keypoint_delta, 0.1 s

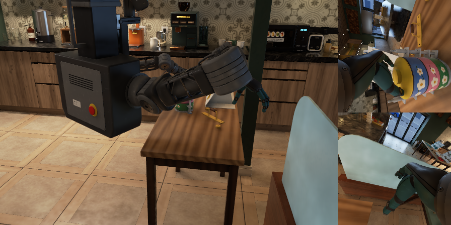R 315 385 1033, 5 99 14, 90 1 -43, 96, tips 15 -12 123, 21 106 124, 4 106 125, -13 107 122. L 99 488 1674, 12 73 67, -98 0 17, 52, tips 15 -1 124, 15 -94 125, 6 -43 73, -10 -40 65. Base. Camera 1438, 0 38 93, 100 0 0

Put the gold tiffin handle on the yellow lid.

L501496500504499500496499501t500499500i500501500m500500501r500500500 B500500500
